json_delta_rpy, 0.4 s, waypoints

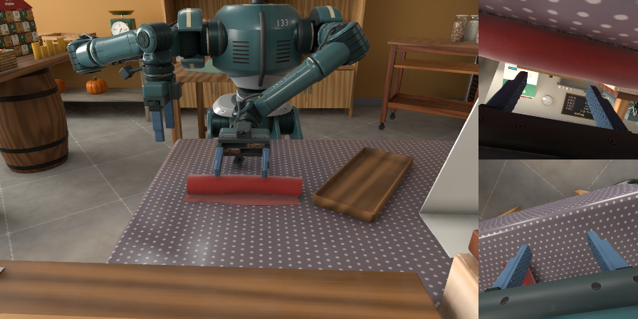R 425 -274 99, 0 0 -100, -99 17 0, 80. L 591 -107 63, 96 -17 -24, 17 99 0, 85. Base. Camera 1249 -162 386, -91 7 -41, 8 100 -1

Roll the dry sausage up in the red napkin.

{"right": {"rotation": {"roll": -0.3, "pitch": -0.1, "yaw": -0.3}}, "left": {"position": {"x": -31.8, "y": 4.2, "z": 4.5}, "rotation": {"roll": -0.1, "pitch": 0.2, "yaw": 0.2}}, "base": {"forward": -0.1, "left": -0.1, "turn_left": 0.0}}
